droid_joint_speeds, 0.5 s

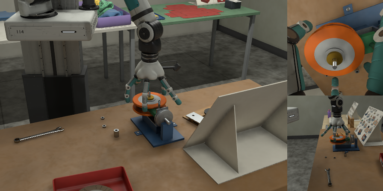R joints -58 43 106 0 31 107, 333 436 101, 0 0 -100, 65 -76 0, 138, tips 0 -77 147, 112 -36 130, 45 62 146, -45 62 147, -111 -36 131. Torso joints 861. Camera 1439 381 664, -89 3 -45, 3 100 1

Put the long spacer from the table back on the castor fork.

[0.00, -0.09, 0.02, 0.00, 0.06, 0.00, 0.15, 0.000, 0.006, 0.000, 0.000, 0.000, 0.000, -0.004, -0.005, 0.000, 0.002, -0.003, 0.000, -0.001, -0.001, -0.002, 0.000]
